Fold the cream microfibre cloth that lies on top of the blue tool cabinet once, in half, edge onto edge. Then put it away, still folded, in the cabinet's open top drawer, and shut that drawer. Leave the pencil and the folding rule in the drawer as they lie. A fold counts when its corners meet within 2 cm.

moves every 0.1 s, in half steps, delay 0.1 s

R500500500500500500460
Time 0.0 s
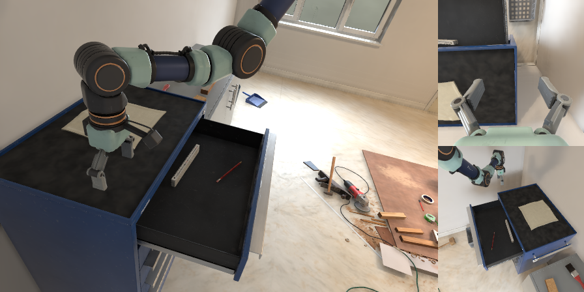C537 R461610358500600500475500403096e521551405

R497496524500500500460
R492492562500500500460
R489490591500500500460
R486488605500500500460
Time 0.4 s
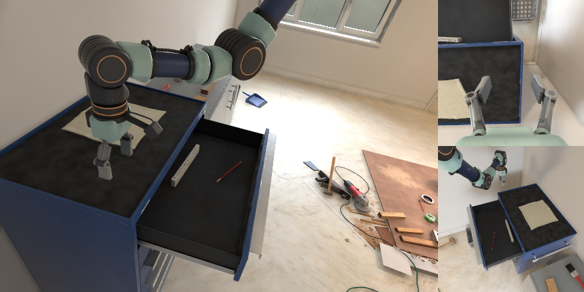C537 R460609366500600500475500403067e523554408

R486488608502500499468
R489488609
R487486610
R486486608
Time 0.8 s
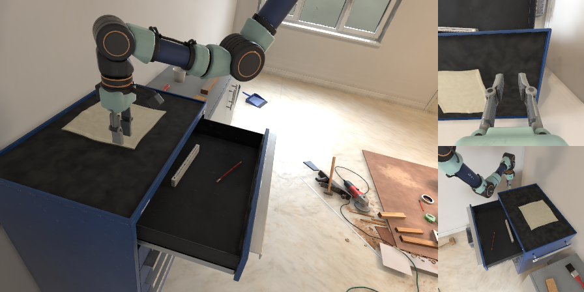C537 R457606386500600500475500403028e525559419

R485484606
R488484607
R487486600
R489488584
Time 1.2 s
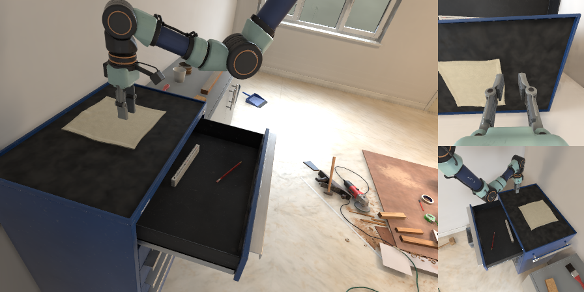C537 R454602412500600499475500403028e526561428

R491492556
R496496525
hold
hold
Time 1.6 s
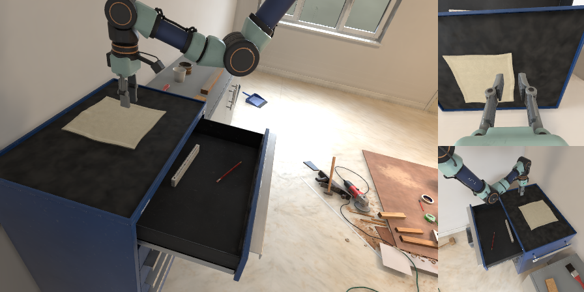C537 R452601422500600500475500403028e526561433

hold
R500504500
R500514500e501514502
R500528500e500530500
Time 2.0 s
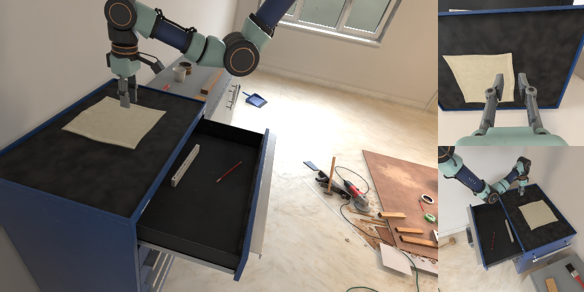C537 R452601421500600500475500403028e526561433

R500540500e500542500
R500548500e503544500
R500552500e503544500
R500550500e503544500
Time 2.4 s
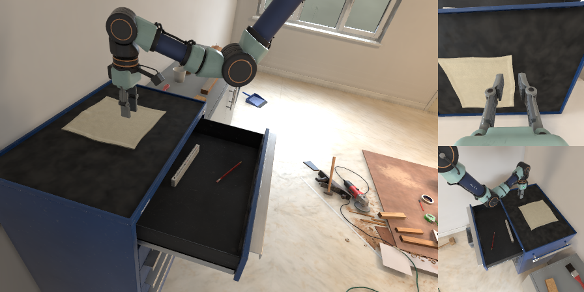C537 R452611421500600500475500403028e526569433

R500544500e503544500
R500540500e501542502
R500540500e500542500
R500538500e500542500
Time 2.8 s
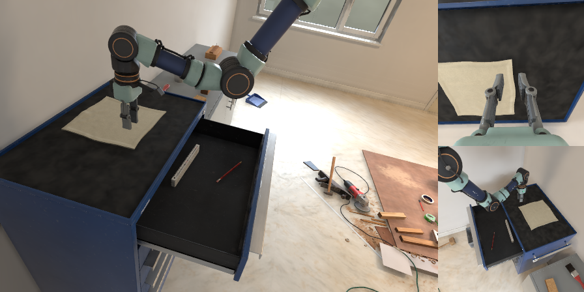C537 R452621421500600500475500403028e526578433

R500540500e500542500
R500546500e501544502
R500542500e500542500
R500540500e500542500
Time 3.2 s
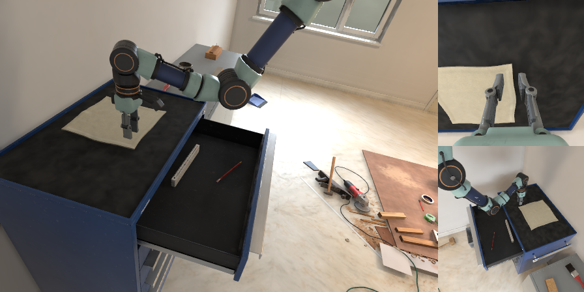C537 R452629421500600500475500403028e526587433

R500534500e500542500
R500522500e497534500
hold
hold
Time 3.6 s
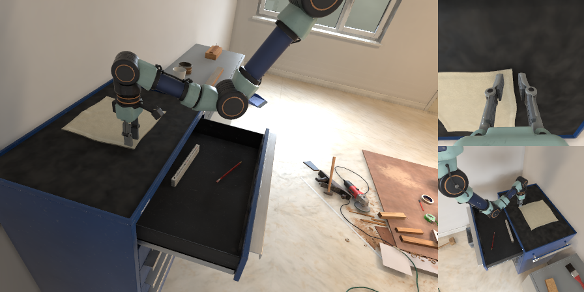C537 R452636421500600500475500403028e526596433

hold
hold
R500502500
R500506500
R498524504
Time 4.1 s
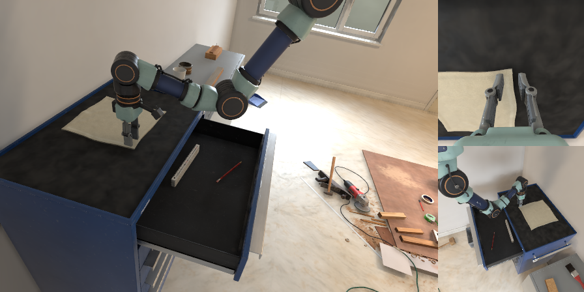C537 R452636421500600500475500403028e526596433

R497540507
R497536507498500501500
R498524504
R500512503
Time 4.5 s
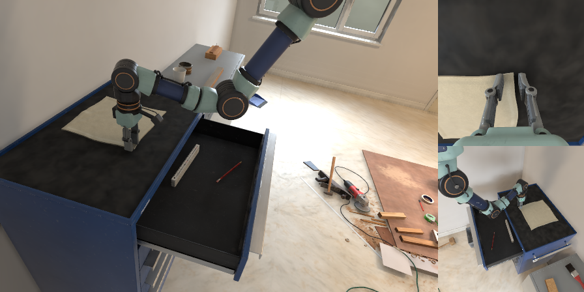C537 R452642422500600500475500403028e526597433

hold
hold
hold
R502506499500500500472
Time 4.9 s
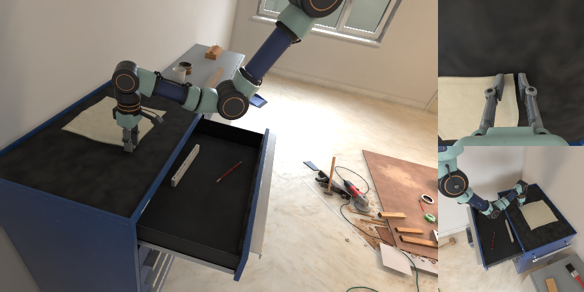C537 R452643423500600500475500403028e527597433

hold
hold
hold
hold
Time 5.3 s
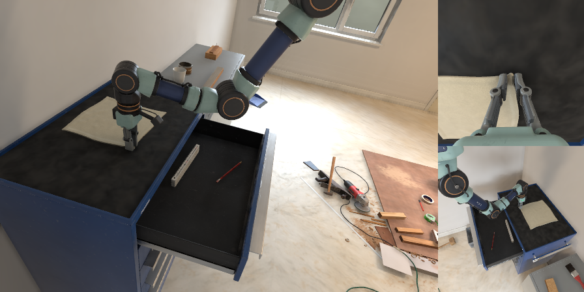C537 R451643423500600501475500403008e527597433

R503506500
hold
hold
R492476513
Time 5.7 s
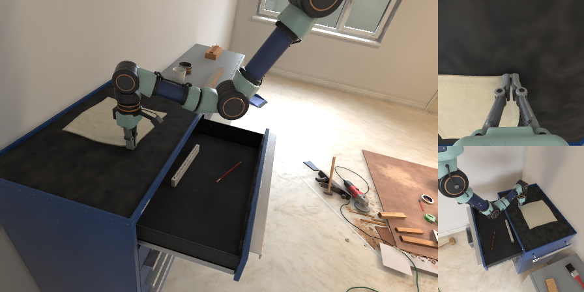C537 R451643423500600500475500403002e527597433

R482446530500500503500
R474426546502500506500
R477424553504500509500
R479430564506500515500
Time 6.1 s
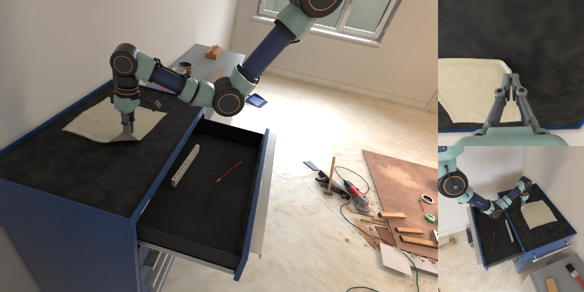C537 R447631430496600500475499403002e523595435

R486438574505500521500
R502448579501502522500
R519456582498502521500
R539472583492500520500
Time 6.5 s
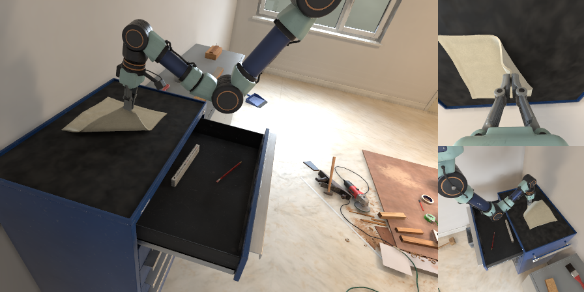C537 R446618446481598501475496403002e524596440

R554492579484498516500
R564514577478498511500
R563530571473498504500
R556548565470496496500
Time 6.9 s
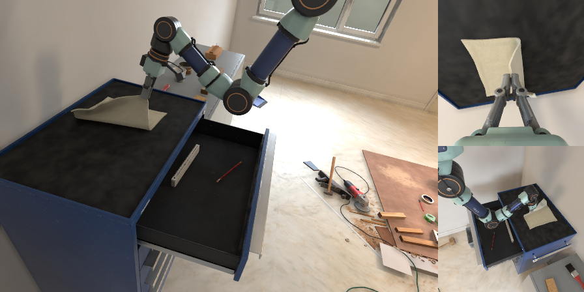C537 R457617463471595488477481404002e535600448

R546560558470494489500
R536572551474494481500
R525572539481496479500
R516560526486496480500
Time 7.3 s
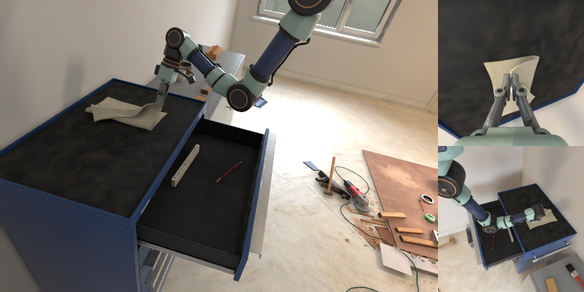C537 R466629474479593469479465409002e540601454

R513544515491498484500
R506524508
hold
hold
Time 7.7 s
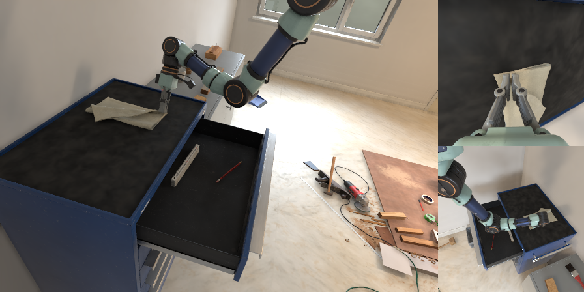C537 R468639478489592462476461411002e537599458

hold
R502500506
R503500510
R501500509
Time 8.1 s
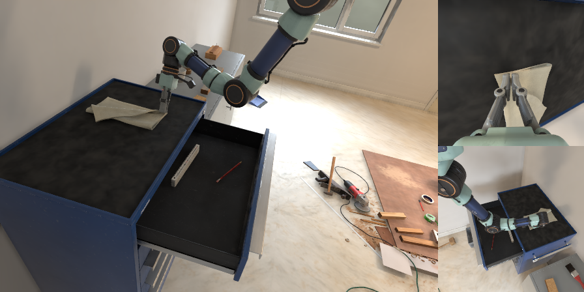C537 R469639479489592462476461411002e537599458

hold
hold
R500500500500500500526
hold
hold
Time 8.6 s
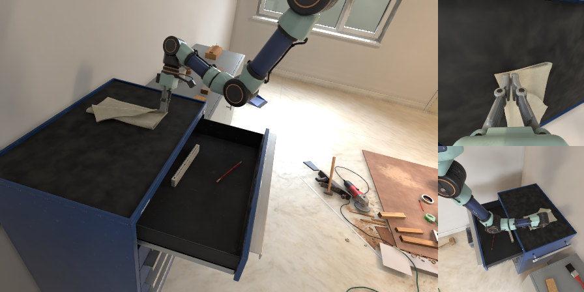C537 R469639479489592463476461411004e537599458

hold
hold
hold
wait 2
R490470507510500510500
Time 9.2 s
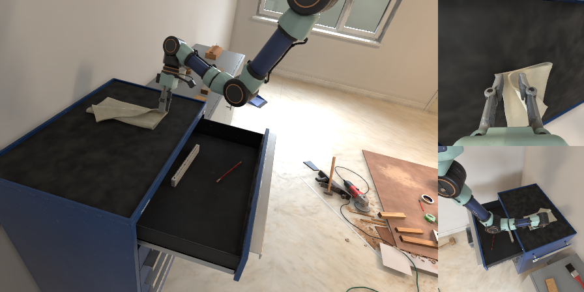C537 R469639479489592462476461411028e537599458

R477444509520498518500
R452446495526490516500
R429466477524480510500
R413482464522474504500
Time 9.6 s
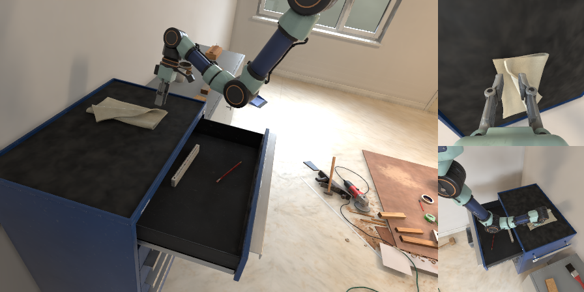C537 R463631480482595473482470406028e536599457

R407492456520472498500
R405496452519470496500
R405496452518468497500
R410496453517470496500
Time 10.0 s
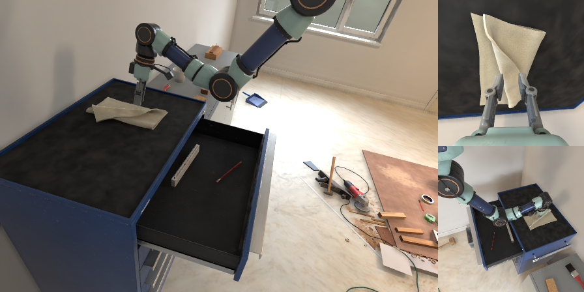C537 R444628471486598485503485401028e521593455

R410498453518470494500
R408510453515468494500
R413524457514470495500
R428536465509476499500
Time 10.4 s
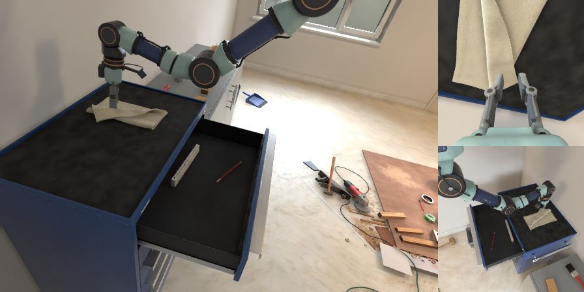C537 R427628462492599493522495403028e503580450

R450542474504482499500
R476532487
hold
hold
